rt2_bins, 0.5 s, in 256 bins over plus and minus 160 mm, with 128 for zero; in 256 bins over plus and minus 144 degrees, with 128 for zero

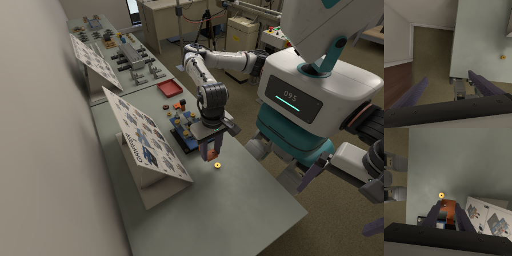R 451 -38 102, 1 0 -100, 100 -3 1, 44. L 346 293 207, 0 0 -100, 23 -97 0, 128. Base. Camera 684 266 651, -32 -60 -73, -85 52 -5

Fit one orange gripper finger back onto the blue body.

0 109 66 156 128 128 128 188 128 128 128 128 128 128 0 128 128 128
